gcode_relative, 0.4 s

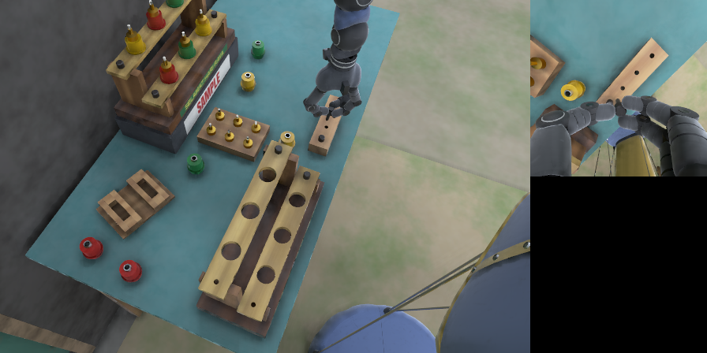R 613 -267 121, 0 0 -100, -53 -85 0, 5, tips 0 -16 158, 15 14 161, -15 10 159. Base. Camera 289 363 944, 33 -38 -86, -73 -68 2

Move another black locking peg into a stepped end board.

G91 G1 X-29.1 Y75.7 Z45.6 A-0.4 B0.4 C7.6 S0.0
M100 (thumb) 0.0 1.3 -1.1
M100 (index) 0.0 -1.6 -1.4
M100 (middle) 0.0 -1.2 -0.1
